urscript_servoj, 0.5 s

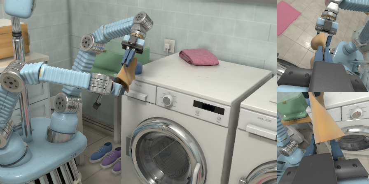R joints -33 31 -5 76 50 77 -83, 446 153 19, -32 84 -44, 95 28 -15, 42. L joints -2 7 0 62 26 102 -58, 450 205 129, 12 -71 -69, -92 -34 18, 7. Torso joints 238. Camera 1328 -876 545, -56 75 -37, 80 61 3
servoj([-0.5709, 0.5436, -0.0889, 1.3314, 0.8713, 1.3435, -1.4414]) # right
rq_move(141) # right
servoj([-0.0286, 0.1228, -0.0086, 1.0763, 0.4501, 1.7744, -1.0200]) # left
rq_move(235) # left
set_torso([0.238])

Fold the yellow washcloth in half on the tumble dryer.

servoj([-0.6075, 0.5346, -0.1168, 1.3749, 0.8956, 1.3117, -1.1451]) # right
servoj([-0.0282, 0.1239, -0.0085, 1.0750, 0.4514, 1.7761, -1.0215]) # left
rq_move(255) # left
